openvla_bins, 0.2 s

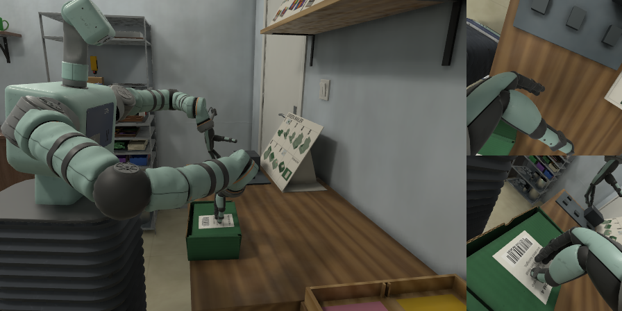R -38 170 870, -12 95 27, -18 -29 94, 14, tips 12 28 104, 18 50 106, 3 59 108. L -17 -11 1180, 88 47 -4, 43 -85 -31, 81, tips 13 11 103, 17 -87 105, 4 -90 105. Camera 1276, 2 -96 -27

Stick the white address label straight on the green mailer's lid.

129 131 120 128 128 128 32 128 128 128 128 128 128 128 124 127 128 128 128 128 128 128 255 128 128 128 128 128 128 128 128 128
